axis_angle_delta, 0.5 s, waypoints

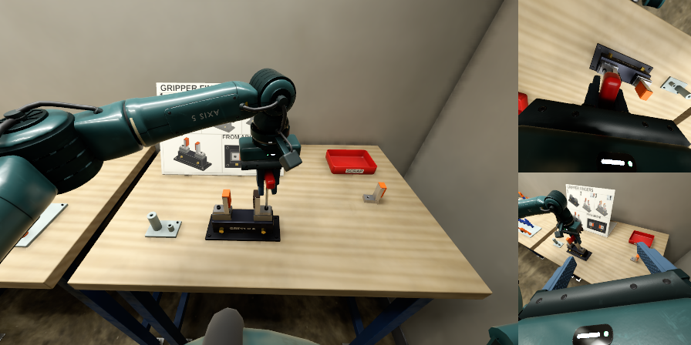R 263 -337 382, 82 36 -45, 45 -89 10, 110. L 449 -74 149, 1 1 -100, 0 100 1, 17. Base. Head -8 39. Camera 114 -11 469, 77 -10 -63, -13 -99 0

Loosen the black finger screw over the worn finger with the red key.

right position: 0.0 0.0 0.0
left position: 0.1 -0.1 -0.1; rotation: -0.01 0.00 1.00 66.6; gripper: 0.0
base: 0.0 0.0 0.0
head: -0.2 -0.1
